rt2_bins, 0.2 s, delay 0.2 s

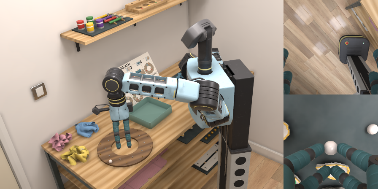R -169 -682 84, 6 -13 -99, 88 48 -1, 15, tips 18 -16 131, 19 16 131, -19 7 130, -19 -7 131. L 450 356 525, 0 0 -100, 0 -100 0, 112, tips 19 66 131, 19 -66 131, -19 -66 131, -19 66 131. Base. Camera 396 1271 1242, -3 -85 -53, -99 10 -10

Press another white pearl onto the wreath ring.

0 167 137 130 128 128 128 254 128 128 128 128 128 128 128 128 128 128 128 128 128 128 128 128 128 128 0 128 128 128 128 128 128 128 128 128 128 128 128 128 128 128
